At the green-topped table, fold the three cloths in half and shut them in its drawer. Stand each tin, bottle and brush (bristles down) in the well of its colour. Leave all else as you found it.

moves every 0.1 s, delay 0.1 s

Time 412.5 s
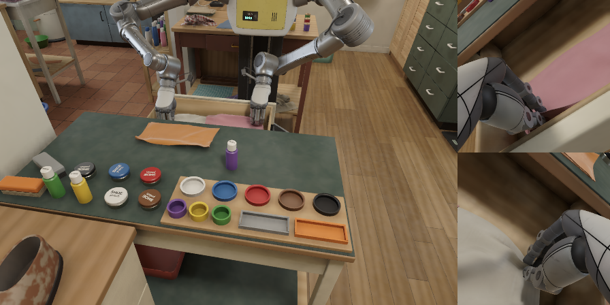C539 R441667507501600505480505402001t518544632i525561635m506562635r489559631e390583590 L528664507500600499519501598000t517457636i526444636m506444636r489448632e600567499

R501489501t500505499 Lt502484494
R501485500498500500500t500505499 Lt502484494
R500484499t500506498m500498499 Lt502483495
R500484499498500500500t500506498m500497499r500499500 Lt502483495
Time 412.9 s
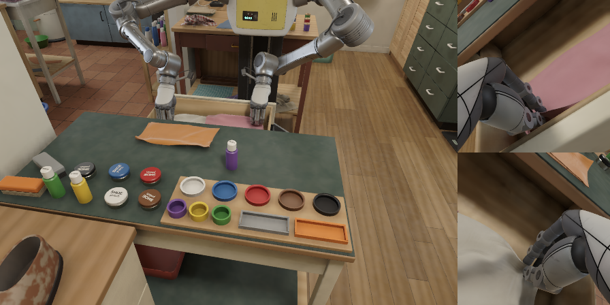C539 R441663507501600503480503402000t518545633i525561635m506562635r489558631e389581591 L528663507500600499519501598000t517457636i526444636m506444636r489448632e600567499

R500483499498500501500t500506498 Lt502483495
R499483499498500501500t500506498 Lt502484494
R499483499498500500500t500506498i499495498 Lt502484494
R497483499498500500500t500506498 Lt502484494
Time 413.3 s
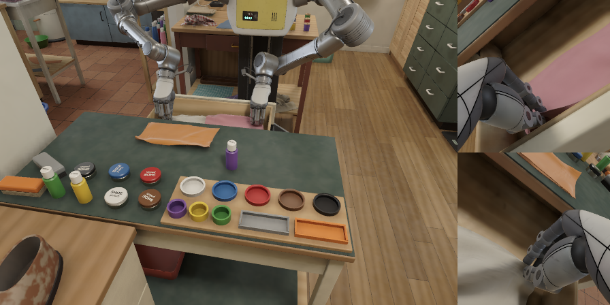C539 R440656506500600500480500402000t518545633i525561635m506561635r489557631e388578591 L528663507500600499519501598000t517457636i526444636m506444636r489448632e600567499

R494482499498500501500t500506498 Lt502483495
R492482499498500501500t500506498 Lt502483495
R490484499498500500500t500506498 Lt502483495
R488486499498500500500t500506498 Lt502484494
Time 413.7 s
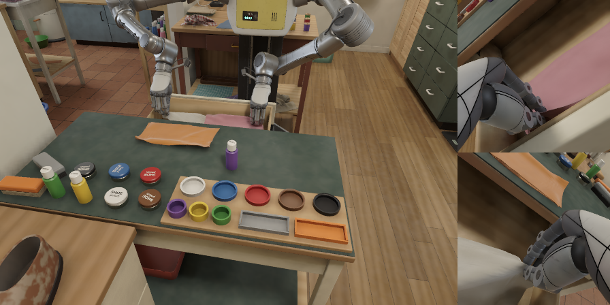C539 R438649505499600497480497402000t518545633i524561635m506561635r489557631e386572593 L528664507500600499519501598000t517457636i526444636m506444636r489448632e600567499

R488489500498500500500t500506498 Lt502484494
R487492500498500500500t500506498 Lt502484494
R485494500t500506498 Lt502483495
R482495501498500501500t500506498 Lt502483495
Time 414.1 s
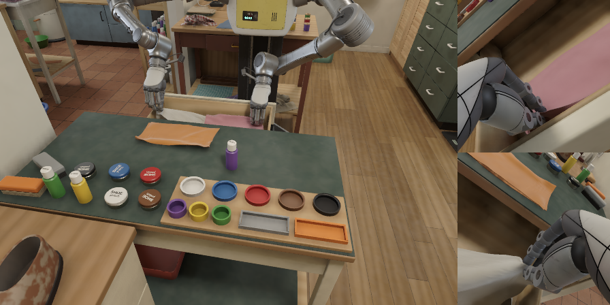C539 R432645504500600494480494402000t518545633i524561635m506561635r489557631e385567597 L528664507500600499519501598000t517457636i526444636m506444636r489448632e601567499

R479496502t500506498 Lt502483495
R479496502t500506498 Lt502484494
R479497502499500500500t500506498 Lt502484494
R482498502t500506498 Lt502484494
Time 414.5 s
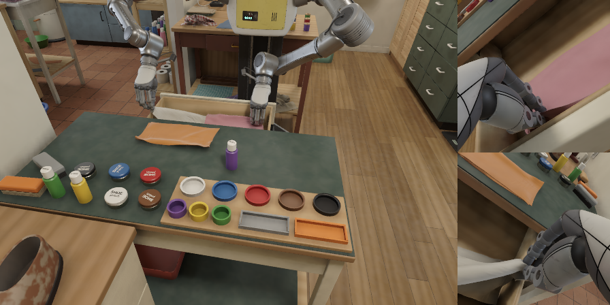C539 R423643505499600493480493402000t518545633i524561635m506561635r489557631e384562601 L528663508500600499519501598000t517457636i526444636m506444636r489448632e601567499

R486499502499500500500t500506498 Lt502483495
R491499502t500506498 Lt502483495
Rt500506498 Lt502483495
Rt500506498 Lt502484494
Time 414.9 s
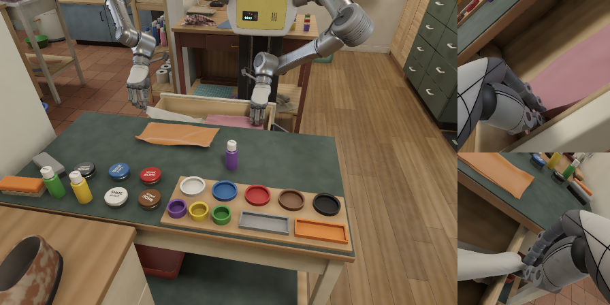C539 R417643505499600492480492402000t518545633i524561635m506561635r489557631e383559604 L528664507500600499519501598000t517457636i526444636m506444636r489448632e601567499

Rt500506498 Lt502484494
Rt500506498 Lt502484494
Rt500506498 Lt502483495
R501496501500500501500t500506498 Lt502483495
R501492500501499501500t500506498 Lt502483495
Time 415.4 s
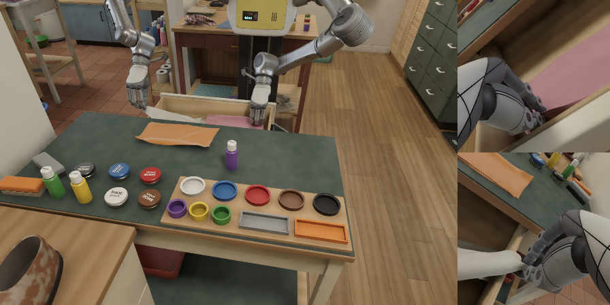C539 R417643505499600492480492402000t518545633i524561635m506561635r489557631e383559604 L528664507500600499519501598000t517457636i526444636m506444636r489448632e601567499

R502487500502498502500t500506498 Lt502484494
R502483500504498503500t500506498 Lt502484494
R502479500505497503500t500506498 Lt502484494
R502475500505496504500t500506498 Lt502483495
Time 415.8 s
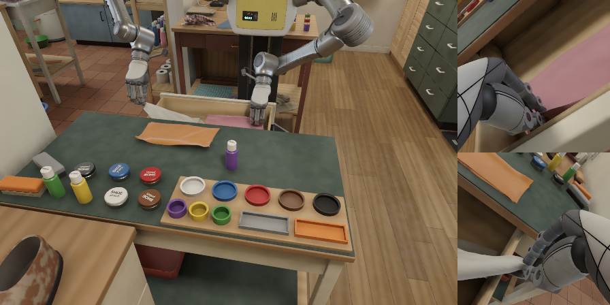C539 R417638505496600496483495402000t518545633i524561635m506561635r489557631e383557603 L528664507500600499519501598000t517457636i526444636m506444636r489448632e601567499

R502473500505495504500t500506498 Lt502483495
R502473500505495504500t500506498 Lt502483495
R502474500505496504500t500506498 L501499499t502486495i498509497m500504498r500499500
R503475500505496504500t500506498 L500499497t501494497i499502499m500499499r500494500
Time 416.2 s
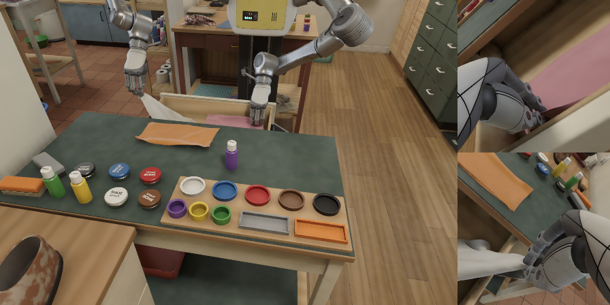C539 R417627505490599502489501401000t518545633i524561635m506561635r489557631e384551602 L528663507500600499519501598000t517457636i526443636m506444636r489448632e601567499

R503475500505496504500t500506498 L500499495t500497498i499501499m500500499r500495500
R503475499505496505500t500506498 L500499494t500502499i500493501m500496500r500492500e498494499
R503475500505496505500t500506498 L500497494t500500499i499499499m500499500r500497500e498493499
R503475500504496504500t500506498 L499494496t499503500i499496499m500496500r500495500
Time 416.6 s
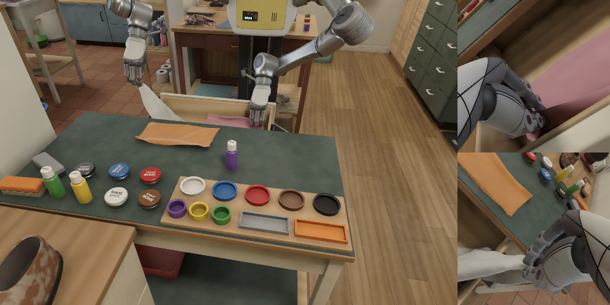C539 R418617505483598508495508400000t518545633i524561635m506561635r489557631e384548600 L528663505500600499519501598001t517458635i525440636m506441636r489441631e601566499

R503475500504496504500t500506498 L500489497t500502500i499499499m500498500r500498500
R503475500504495505500t500506498 L500484498t499505500i500495500m500495500r500495500
R503475500504495505500t500506498 L500479499t500502500i500498500m500498500r500498500
R504476500503496505500t500506498 L500474500t499505500i500495500m500495500r500495500e501479499
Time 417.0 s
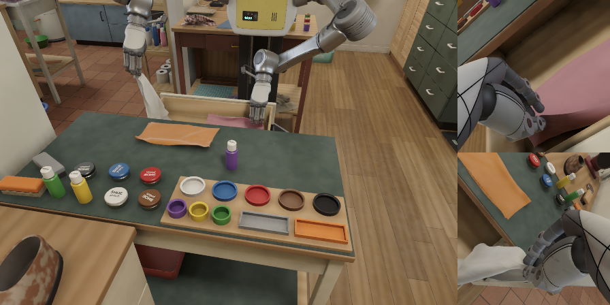C539 R418607505476596513501513401000t518545633i524561635m506561635r489557631e385545598 L527658504500600499519501598008t517461634i524438635m506437636r489437631e601562499

R506475500503496506500t500506498 L501472499501500502500t500502500i500498500m500498500r500498500e507477499
R508474500503496506500t500506498 L502473497501501506500t499505500i500495500m500495500r500495500e518480500
R511474501503495506500t500506498 L502476496502502509500t500502500i500498500m500498500r500499500
R513472500503495506500t500506498 L502475495502502510500t499505500i500496500m500496500r500496500
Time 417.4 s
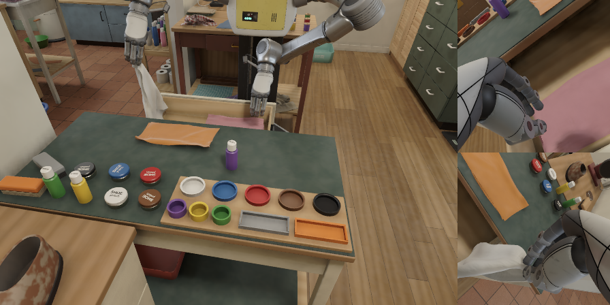C539 R420596505468593515506518402000t518545633i524561635m506561635r489557631e386543594 L527647503494600500520501598016t516465634i524433635m506433635r489433631e605554499

R514474501503496505500t500506498 L502477497502502511500t500502500i500498500m500499500r500498500
R515474500503496505500t500506498 L501477496502502511500t499505500i500495500m500495500r500495500
R516474500503495506500t500506498 L502478496503502511500t500502500i500498500m500498500r500498500e530493508
R517475501502495506500t500506498 L502479495503503512500t499505500i500496500m500495500r500495500e531492509
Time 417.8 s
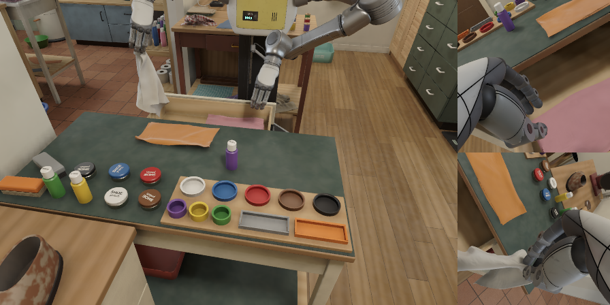C539 R425585505459590516511522403000t518545633i524561635m506561635r489557631e387541588 L527638501480598504523501597024t515470634i524429635m506429636r489429631e618550501

R518476501502495506500t500506498 L502480495503503512500t500502500i500499500m500498500r500498500e532497510
R519477500502495506500t500506498 L502482496503502512500t499504500i500495500m500495500r500496500e530500510
R519479500503495506500t500506498 L502483495504502512500t500501500i500498500m500499500r500499500e530502511
R518482500502496505500t500506498 L501484495504502513500t499504500i500495500m500496500r500496500e527506512
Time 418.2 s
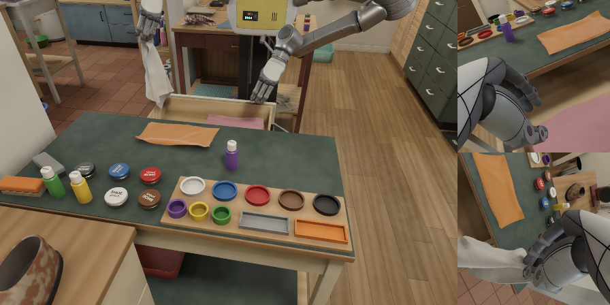C539 R432576504451586515516526405000t518545633i524561635m506561635r489557631e390538580 L526629499464593509526500597032t515473634i524425635m506425636r489425632e630548505

R518484500502496505500t500506498 L501484495504503513500t500502500i500499500m500499500r500498500
R518486500502496505500t500506498e510488482 L501485495503503513500t499505500i500496500m500496500r500496500
R517488500502495505500t500506498e511483485 L501486495504503514500t500502500i500499500m500499500r500499500
R517489500502495505500t500506498e511481487 L501486494505502514500t500503500i500497500m500497500r500497500
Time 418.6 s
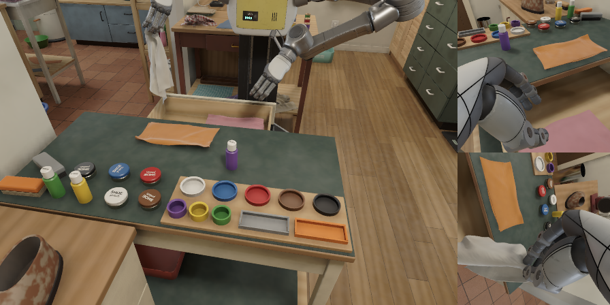C539 R439569504444581514520530407000t518545633i524561635m506561635r489557631e394534572 L526623497448584516530500595039t514477634i525422635m506422636r489421632e641550510

R517490500501496505500t500506498e512482486 L501486494505503514500
R517490500501496505500t500506498e512483486 L500487494505503514500t500502500i500498500m500498500
R517491500501496505500t500506498e513482487 L500487494505503514500m500498500r500499500
R518491500501495504500t500506498e515482487 L500488494505503514500t500501500i500499500
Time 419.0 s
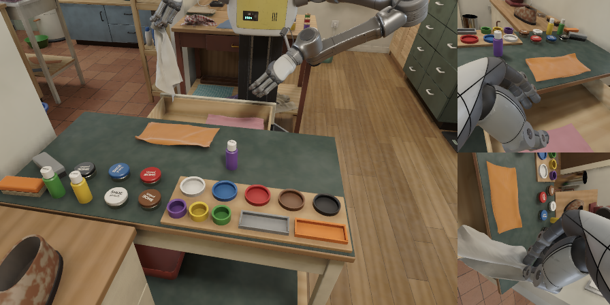C539 R445565504437576512524534409000t518545633i524561635m506561635r489557631e399526567 L525617494434571525534500594043t514479634i525419635m506420636r489419632e650556516

R518492499501495504500t500506498e514483488 L500489494506503515500t500501500r500499500
R518492499501496504500t500506498e516482487 L499489494506503515500
R518493500502496504500t500506498e516485486 L499490494506503515500t500501500i500499500r500499500
R519493500501496504500t500506498e516487486 L499491494507503515500
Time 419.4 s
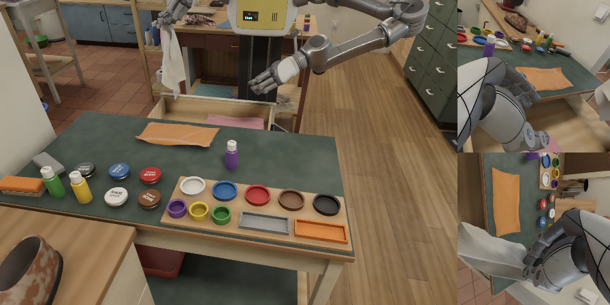C539 R453562503431572509527537411000t518545633i524561635m506561635r489557631e405518563 L524611492422554533539499592045t514480634i525419635m506418636r489418632e656566521

R519494499501495504500t500506498e517485487 L498492494507504516500t500501500m500499500r500499500
R519495499501495504500t500506498e519483488 L498492494507504516500
R518497499501496504500t500506498e518485489 L498494494507503515500t500501500i500499500
R517498500500496503500t500506498 L497495495507503514500
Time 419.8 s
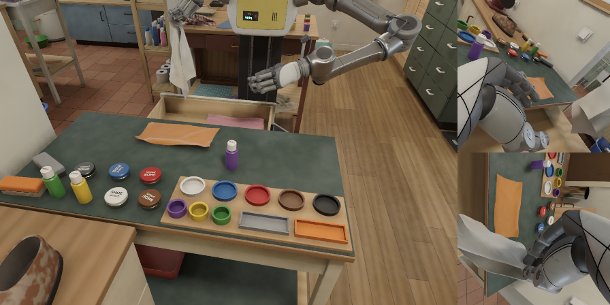C539 R461560502426567505531540414000t518545633i524561635m506561635r489557631e412511558 L524607489415532543545499589047t513480634i525418635m506417636r489417632e657581525

R514498500500497503500t500506498 L497496496505503512500
R510499500500498502500t500506498e511495491 L498497497504502510500
R507499500t500506498e508494495 L498498498503501506500
R503499501500499500500t500506498
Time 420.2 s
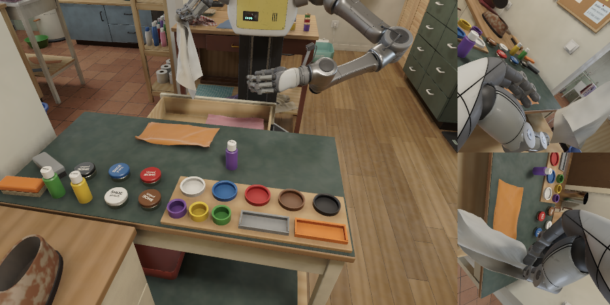C539 R466560501423564503532542415000t518545633i524561635m506561635r489557631e417508554 L523605487413515548548500587047t513481634i525417635m506417636r489417632e654592528

Rt500506498 L499499501500500501500
Rt500506498
Rt500506498 L500499501
Rt500506498
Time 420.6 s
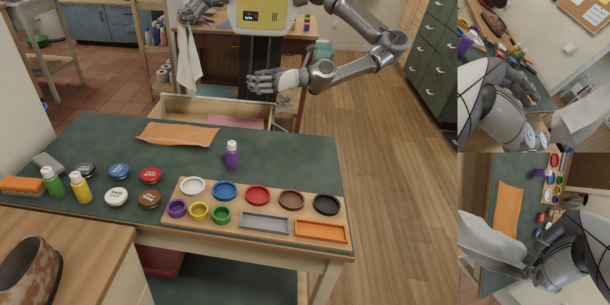C539 R466560501423564502533542415000t518545633i524561635m506561635r489557631e418507554 L522605487413513548549501587047t513481634i525417635m506417636r489417632e654594528

Rt500506498
R499499502t500506498 L500498502
Rt500506498
Rt500506498
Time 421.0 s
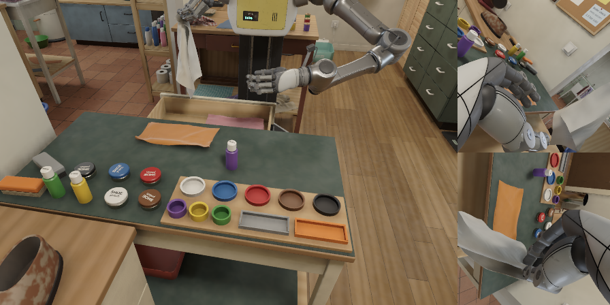C539 R466560501423564502533542415000t518545633i524561635m506561635r489557631e418507554 L523605487413513548549501587047t513481634i525417635m506417636r489417632e654594528

Rt500506498
Rt500506498
Rt500506498
Rt500506498
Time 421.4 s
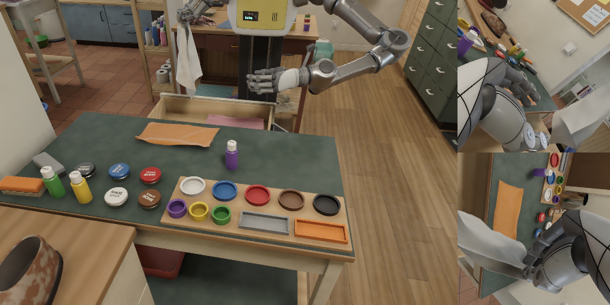C539 R466560501423564502533542415000t518545633i524561635m506561635r489557631e418507554 L523605487413513548549501587047t513481634i525417635m506417636r489417632e654594528

Rt500506498
Rt500506498
Rt500506498
Rt500506498
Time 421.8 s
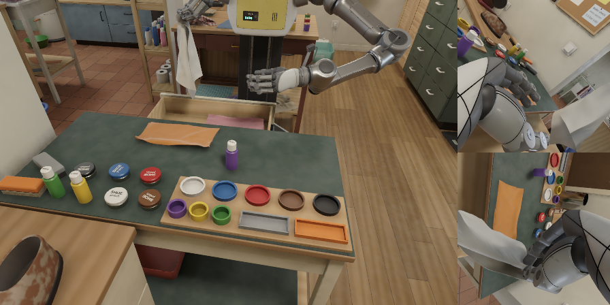C539 R466560501423564502533542415000t518545633i524561635m506561635r489557631e418507554 L523605487413513548549501587047t513481634i525417635m506417636r489417632e654594528

Rt500506498
Rt500506498
Rt500506498
Rt500506498
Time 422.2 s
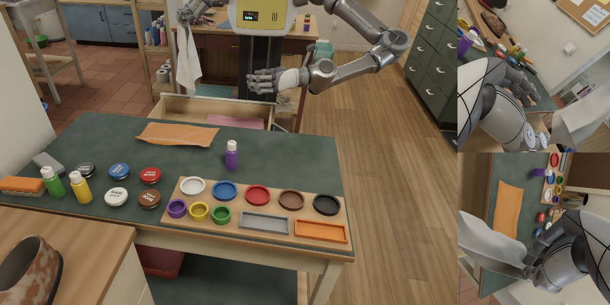C539 R466560501423564502533542415000t518545633i524561635m506561635r489557631e418507554 L523605487413513548549501587047t513481634i525417635m506417636r489417632e654594528

Rt500506498
Rt500506498
Rt500506498
Rt500506498
R500499501500502500500t500506498 L499500501
R500499500500505500500t500506498 L499500502500499500500
R501499499500508501500t500506498e510494494 L499500503
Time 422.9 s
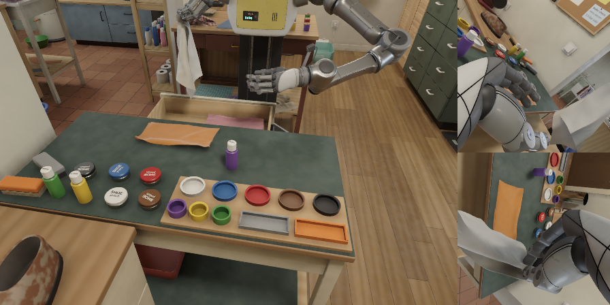C539 R466559501423564503532542415000t518545633i524561635m506561635r489557631e418507554 L522605487413513548549501587047t513481634i525417635m506417636r489417632e654594528

R502499499500510501500t500506498e514487495 L498500503
R502498498500511500500t500506498e516485496 L498501503500499501500
R502498498500512500500t500506498e516487495 L498501503500498501500
R501498498500513500500t500506498 L498501504
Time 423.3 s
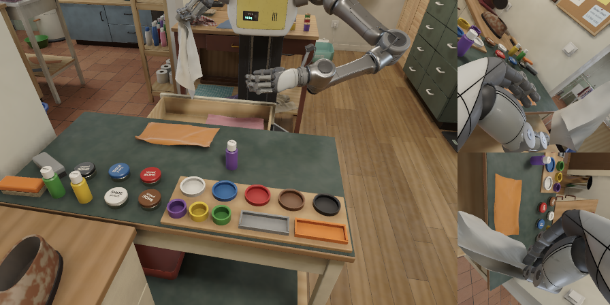C539 R467559501424564514520543412000t518545633i524561635m506561635r489557631e423502552 L522605488413513547547501588047t513481634i525417635m506417636r489417632e653596529

R501498498499513500500t500506498e515491494 L497500504501499500500
R501499498499513500500t500506498e517488496 L497500504501499501500
R501499499500513500500t500506498e518487496 L498500504500499501500
R501498498500513500500t500506498e517489495 L498500504500498501500
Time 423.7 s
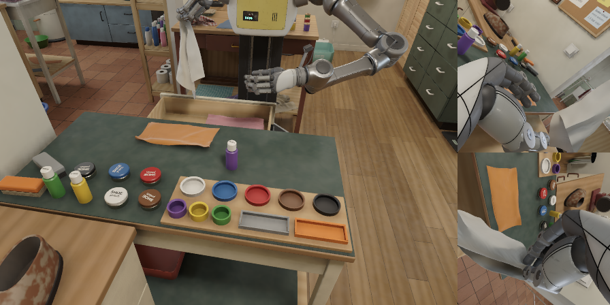C539 R467559500428564528502542409000t518545633i524561635m506561635r489557631e429498550 L521606489412512545546500589047t513481634i525417635m506417636r489417632e653598530

R501498497499513500500t500506498 L498500503
R501499498499513500500t500506498e515495494 L498502503
R500499498500513500500t500506498e516493496 L497501503500499500500
R500498498500513500500t500506498 L497500504500498501500
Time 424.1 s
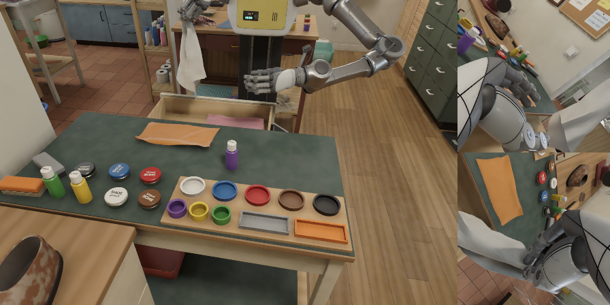C539 R468559499435564541485542411000t518545633i524561635m506561635r489557631e436494549 L520606490411511544544501590047t513481634i525417635m506417636r489417632e653601532

R500498499500513500500t500506498e514496494 L498500504
R500499499500514500500t500506498e517493496 L498501504500499500500
R500499498500514500500t500506498e518492497 L497501504500499500500
R500498498499513500500t500506498e517494496 L497500504500498501500
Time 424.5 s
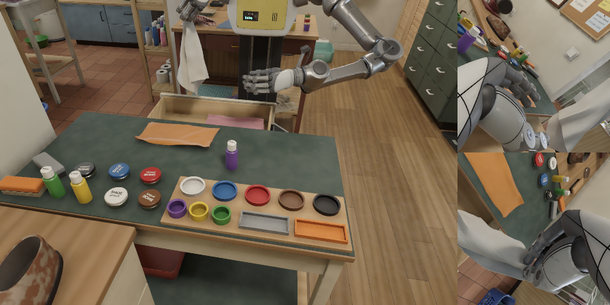C539 R469559498445564554467542416000t518545633i524561635m506561635r489557631e442491548 L519607491410510542542501591047t513481634i525417635m506417636r489417632e652604533

R500498499499513500500t500506498 L498500503
R500498499500513500500t500506498 L498500504501499501500
R499499499500513500500t500506498 L497501504501499501500
R499499499500513500500t500506498 L497501503
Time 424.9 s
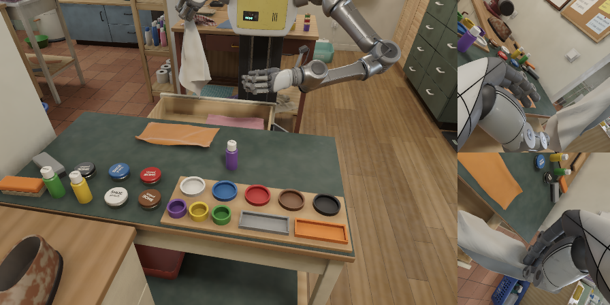C539 R469558498456564563451542424000t518545633i524561635m506561635r489557631e446490546 L518607492409509540540501592047t513481634i525417635m506417636r489417632e651607535

R500499499500513500500t500506498e508504492 L497501503500499500500
R500499499500514500500t500506498e511501494 L497500504500498500500
R500499499500514500500t500506498e513499495 L498500504500498501500
R499498499500513500500t500506498 L498500504
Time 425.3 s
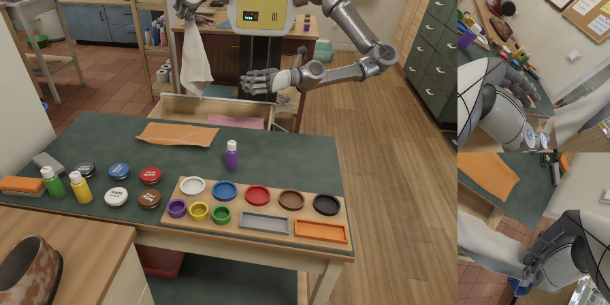C539 R470558497470564571437542435000t518544633i524561635m506561635r489557631e449491544 L517608493408508538538500592047t513481634i525417635m506417636r489417632e650609536

R499498499500513500500t500506498 L498501504500499501500
R499499499500514500500t500506498 L497501504
R499499499500513500500t500506498 L497501503500498500500
R500499500500513500500t500506498 L497500503
